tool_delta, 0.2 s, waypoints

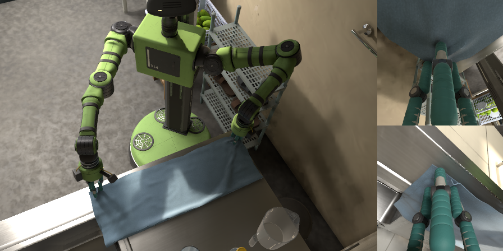R -290 1240 490, 1 94 -33, -10 33 94, 27. L 268 1243 739, -3 100 6, -98 -2 -17, 27. Camera 2169, 4 84 54, 100 -5 0

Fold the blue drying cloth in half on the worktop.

R502498497500500500500 L499499495500500500500
